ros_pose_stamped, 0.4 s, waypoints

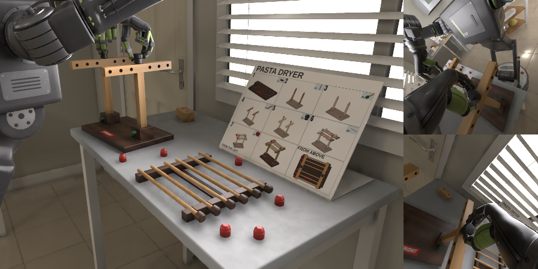R 393 -76 297, 1 0 -100, 97 -25 1, 25, tips 15 27 124, 24 67 125, 5 67 124, -10 43 56, -22 42 51. L 422 151 297, 0 -1 -100, 70 71 -1, 25, tips 15 -27 124, 23 -68 126, 5 -67 125, -10 -43 56, -22 -42 51. Base. Camera -296 -926 401, 72 61 -33, 65 -76 0
right_pose: {position: {x: 0.3932, y: -0.0759, z: 0.2965}, orientation: {x: 0.789, y: 0.614, z: 0.004, w: 0.000}}
right_gripper: {position: 0.0251}
right_thumb: {thumb_x: 0.0153, thumb_y: 0.0268, thumb_z: 0.1239}
right_index: {index_x: 0.0240, index_y: 0.0673, index_z: 0.1253}
right_middle: {middle_x: 0.0054, middle_y: 0.0666, middle_z: 0.1242}
right_ring: {ring_x: -0.0104, ring_y: 0.0426, ring_z: 0.0558}
right_little: {little_x: -0.0220, little_y: 0.0419, little_z: 0.0506}
left_pose: {position: {x: 0.4222, y: 0.1507, z: 0.2966}, orientation: {x: 0.380, y: 0.925, z: -0.007, w: 0.000}}
left_gripper: {position: 0.0251}
left_thumb: {thumb_x: 0.0151, thumb_y: -0.0271, thumb_z: 0.1238}
left_index: {index_x: 0.0234, index_y: -0.0675, index_z: 0.1255}
left_middle: {middle_x: 0.0055, middle_y: -0.0668, middle_z: 0.1247}
left_ring: {ring_x: -0.0104, ring_y: -0.0427, ring_z: 0.0559}
left_little: {little_x: -0.0221, little_y: -0.0419, little_z: 0.0507}
base: {forward: 0.0000, left: 0.0000, turn_left: 0.000}

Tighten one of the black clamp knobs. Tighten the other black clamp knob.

right_pose: {position: {x: 0.3939, y: -0.0753, z: 0.2975}, orientation: {x: 0.786, y: 0.618, z: 0.003, w: 0.000}}
right_gripper: {position: 0.0216}
right_thumb: {thumb_x: 0.0153, thumb_y: 0.0257, thumb_z: 0.1239}
right_index: {index_x: 0.0240, index_y: 0.0683, index_z: 0.1253}
right_middle: {middle_x: 0.0054, middle_y: 0.0676, middle_z: 0.1242}
right_ring: {ring_x: -0.0106, ring_y: 0.0425, ring_z: 0.0561}
right_little: {little_x: -0.0216, little_y: 0.0419, little_z: 0.0505}
left_pose: {position: {x: 0.4231, y: 0.1512, z: 0.2974}, orientation: {x: 0.375, y: 0.927, z: -0.003, w: 0.001}}
left_gripper: {position: 0.0216}
left_thumb: {thumb_x: 0.0150, thumb_y: -0.0261, thumb_z: 0.1238}
left_index: {index_x: 0.0236, index_y: -0.0685, index_z: 0.1255}
left_middle: {middle_x: 0.0055, middle_y: -0.0679, middle_z: 0.1247}
left_ring: {ring_x: -0.0106, ring_y: -0.0425, ring_z: 0.0560}
left_little: {little_x: -0.0217, little_y: -0.0419, little_z: 0.0506}
base: {forward: 0.0001, left: 0.0002, turn_left: 0.000}
